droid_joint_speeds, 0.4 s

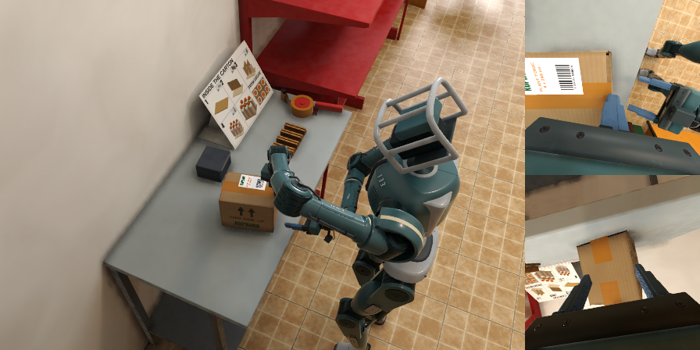R joints 34 6 -91 105 -37 -100 -94, 396 55 947, 94 -2 -34, 2 100 0, 77. L joints 115 12 -125 90 -63 64 -27, 467 38 1040, 0 1 -100, -100 3 0, 0. Torso joints 480. Base. Camera 102 1013 2432, 25 -58 -78, -92 -38 -1

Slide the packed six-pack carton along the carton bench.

[0.00, 0.00, 0.00, 0.00, 0.00, 0.00, 0.00, 0.30, 0.13, 0.09, 0.13, -0.05, 0.13, 0.25, -0.19, 0.87, 0.000, 0.000, 0.000, 0.000]
